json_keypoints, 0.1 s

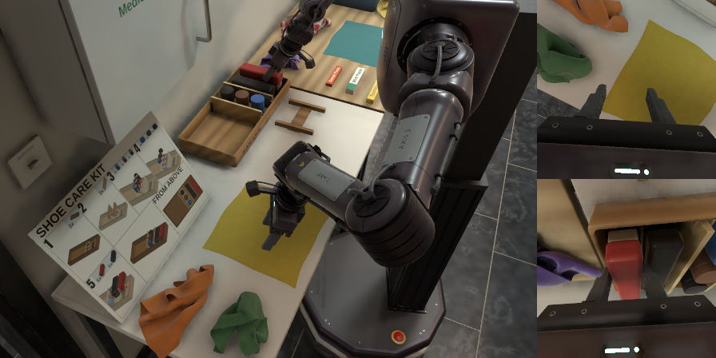R 429 -434 839, 47 -15 -87, 31 95 0, 43. L 353 263 894, 34 4 -94, 10 -99 0, 59. Base. Camera 280 893 1781, 8 -67 -74, -99 -12 0
{"right": {"points": [372.4, -416.0, 943.0, 419.2, -464.5, 838.8, 438.6, -404.3, 838.7]}, "left": {"points": [312.2, 258.6, 1006.5, 357.2, 223.8, 893.7, 349.3, 302.6, 894.0]}, "base": [0.0, 0.0, 0.000]}

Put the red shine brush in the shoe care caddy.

{"right": {"points": [370.7, -418.5, 944.1, 418.9, -463.4, 840.1, 435.4, -410.9, 839.6]}, "left": {"points": [311.8, 258.9, 1006.6, 356.8, 223.9, 893.9, 348.9, 302.6, 894.1]}, "base": [-0.1, -0.1, -0.001]}
